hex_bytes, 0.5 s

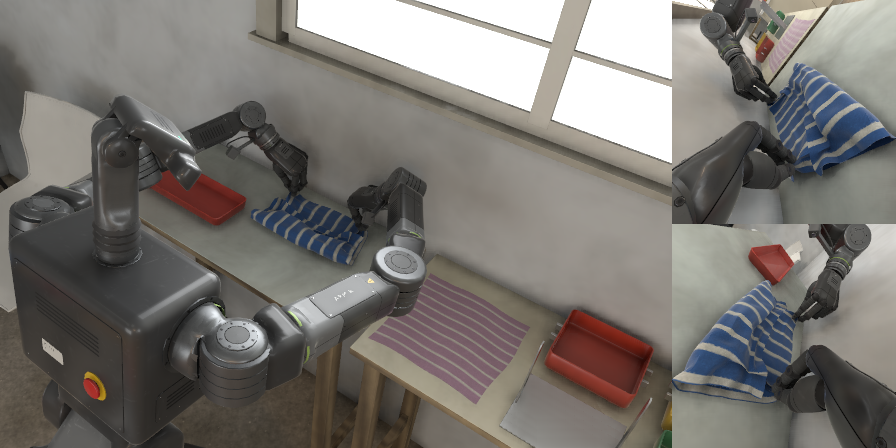R 130 947 1139, 9 98 19, -75 -5 65, 0, tips 15 43 125, 23 45 124, 7 50 127, -10 43 56, -22 42 50. L -45 941 1263, 18 97 17, -85 7 53, 0, tips 18 -42 125, 25 -52 126, 6 -47 125, -11 -43 56, -22 -42 50. Base. Camera 1757, 4 64 77, 100 -7 0

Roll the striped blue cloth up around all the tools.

81181878E7F277B7DCFFF8008008008008008008008008008008008008008008008167DD79E8157AA802FF3800800800800800800800800800800800800800800800800800800
